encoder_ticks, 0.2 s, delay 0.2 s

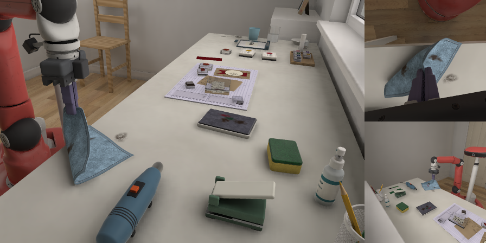R joints -28 -4 -5 91 0 93 -32, 387 140 844, 0 0 -100, -83 56 0, 3. Torso joints 193. Camera 1025 84 1134, -78 42 -47, 45 89 3
1724,2000,1992,3082,2043,3106,1680,3,193

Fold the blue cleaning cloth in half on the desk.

1580,1933,1968,3296,2035,2966,1409,6,194
